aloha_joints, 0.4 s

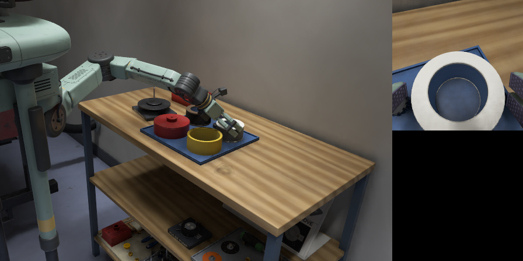R joints -20 102 88 111 -60 -65 113, 745 -372 55, 60 -41 -69, -57 -82 0, 120. Torso joints 616. Base. Camera -409 -930 607, 78 47 -41, 54 -84 5
[-0.356, 1.777, 1.531, 1.941, -1.041, -1.126, 1.976, 1.00, 0.616, 0.000, 0.000, 0.000]

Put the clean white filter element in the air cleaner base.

[-0.346, 1.770, 1.560, 1.927, -1.020, -1.103, 1.967, 1.00, 0.616, 0.000, 0.000, 0.000]
